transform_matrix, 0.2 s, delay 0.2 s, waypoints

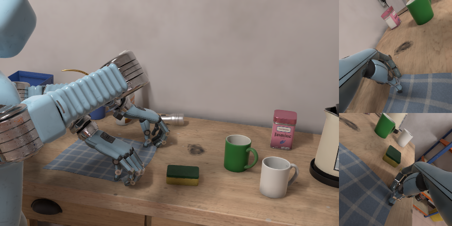R 431 56 896, -3 3 -100, 72 -69 -4, 19, tips 16 72 127, 25 109 127, 6 106 127, -11 107 122, -28 110 106. L 617 214 896, -5 1 -100, -99 16 5, 21, tips 16 -71 127, 25 -109 127, 6 -107 127, -11 -108 122, -27 -111 106. Camera -168 -1101 1643, 50 78 -38, 85 -53 5
right matrix: 0.695 0.718 -0.028 0.431 0.719 -0.694 0.034 0.056 0.005 -0.044 -0.999 0.896; gripper: 0.019; thumb: 0.016 0.072 0.127; index: 0.025 0.109 0.127; middle: 0.006 0.106 0.127; ring: -0.011 0.107 0.122; little: -0.028 0.110 0.106
left matrix: -0.160 -0.986 -0.045 0.617 -0.987 0.160 0.006 0.214 0.001 0.046 -0.999 0.896; gripper: 0.021; thumb: 0.016 -0.071 0.127; index: 0.025 -0.109 0.127; middle: 0.006 -0.107 0.127; ring: -0.011 -0.108 0.122; little: -0.027 -0.111 0.106

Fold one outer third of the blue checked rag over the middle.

right matrix: 0.695 0.718 -0.033 0.426 0.719 -0.694 0.035 0.061 0.002 -0.048 -0.999 0.894; gripper: 0.010; thumb: 0.016 0.074 0.127; index: 0.025 0.101 0.128; middle: 0.006 0.098 0.128; ring: -0.011 0.099 0.123; little: -0.028 0.101 0.106
left matrix: -0.161 -0.986 -0.046 0.610 -0.987 0.161 0.008 0.216 -0.001 0.047 -0.999 0.894; gripper: 0.010; thumb: 0.016 -0.074 0.126; index: 0.025 -0.102 0.128; middle: 0.006 -0.099 0.127; ring: -0.011 -0.100 0.122; little: -0.027 -0.102 0.106
